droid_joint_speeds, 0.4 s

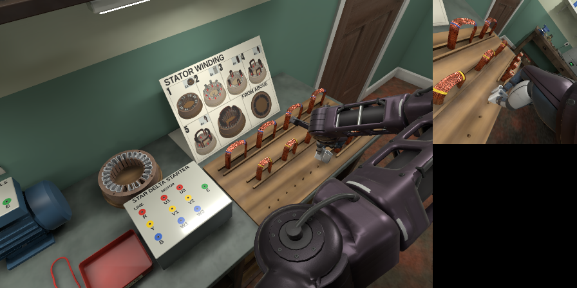R joints 66 128 -110 110 48 -59 117, 57 -619 94, 0 1 -100, -38 -93 -1, 2, tips 13 28 104, 14 48 106, 5 37 57, -8 34 51, -18 34 46. Torso joints 673. Base. Camera 106 -46 674, 32 -59 -74, -90 -44 -4

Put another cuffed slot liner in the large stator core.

[-0.19, 0.11, 0.51, 0.21, 0.15, 0.08, -0.54, 1.00, 0.000, 0.000, 0.000, 0.000, 0.000, 0.000, 0.000, 0.000, 0.000, 0.000, 0.000, 0.000, 0.000, 0.000, 0.000, 0.000, 0.000, 0.000, 0.000]
